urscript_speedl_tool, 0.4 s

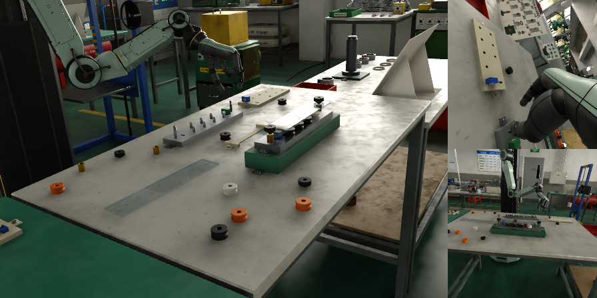R -2 349 1428, 14 90 -41, 99 -12 7, 23, tips 19 27 149, 20 85 150, 8 52 90, -14 49 80. Base. Camera 435, -2 37 93, 100 6 0

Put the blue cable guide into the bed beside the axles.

speedl(in_tool([0.037, 0.031, -0.017, 0.27, 0.02, 0.54]), a=5)
rq_move(205)
set_thumb([0.000, 0.000, 0.000])
set_index([0.000, 0.000, 0.000])
set_middle([0.000, 0.000, 0.000])
set_ring([0.000, 0.000, 0.000])
set_base([0.000, 0.000, 0.000])
